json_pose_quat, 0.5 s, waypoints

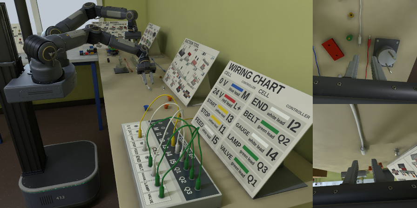R 593 -150 823, 0 -77 -64, 100 0 0, 29. L 569 223 943, 0 0 -100, -100 0 0, 26. Base. Camera 306 -1377 1267, 24 88 -42, 97 -26 0
{"right": {"position": [0.593, -0.150, 0.823], "rotation": [0.299, 0.639, 0.641, -0.301], "gripper": 0.029}, "left": {"position": [0.569, 0.223, 0.943], "rotation": [0.000, 0.705, -0.709, -0.002], "gripper": 0.026}, "base": [0.000, 0.000, 0.000]}

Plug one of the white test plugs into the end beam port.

{"right": {"position": [0.591, -0.149, 0.799], "rotation": [0.298, 0.643, 0.639, -0.301], "gripper": 0.024}}
